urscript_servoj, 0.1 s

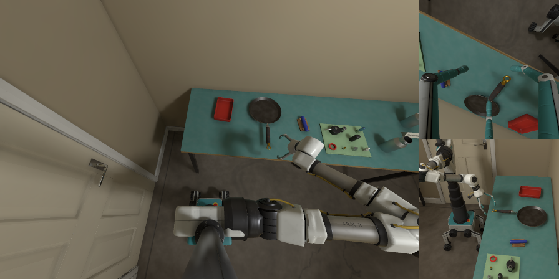R joints 24 113 -46 143 64 -51 -27, 403 -462 993, 35 -9 -93, 17 98 -3, 116, tips 0 -64 200, 56 32 200, -56 32 200. Torso joints 401. Base. Camera 45 -10 1903, 41 1 -91, 1 -100 -1
servoj([0.4164, 1.9785, -0.7947, 2.4921, 1.1221, -0.8815, -0.4798])
rq_move(86)
set_thumb([0.000, -0.064, 0.200])
set_index([0.056, 0.032, 0.200])
set_middle([-0.056, 0.032, 0.200])
set_torso([0.401])
set_base([0.000, 0.000, 0.0000])

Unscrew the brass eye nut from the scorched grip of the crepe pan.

servoj([0.3610, 2.0504, -0.9503, 2.5220, 0.7126, -0.6886, -0.1825])
rq_move(115)
set_thumb([0.000, -0.053, 0.200])
set_index([0.046, 0.026, 0.200])
set_middle([-0.046, 0.026, 0.200])
set_base([0.000, 0.000, -0.0003])
